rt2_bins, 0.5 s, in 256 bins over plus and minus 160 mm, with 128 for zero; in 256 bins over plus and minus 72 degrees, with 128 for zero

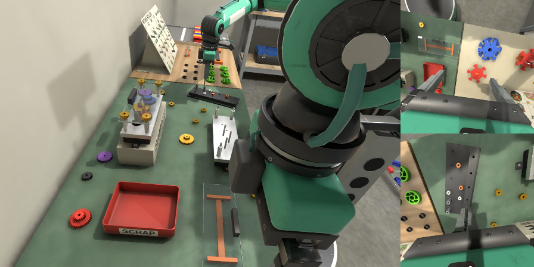R 468 -318 118, 0 0 -100, -1 100 0, 5. L 435 521 320, 0 0 -100, 0 100 0, 110. Base. Camera 519 657 552, -5 -79 -62, -99 -2 10

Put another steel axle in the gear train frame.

0 114 171 162 128 128 128 255 128 128 128 128 128 128 0 128 128 128
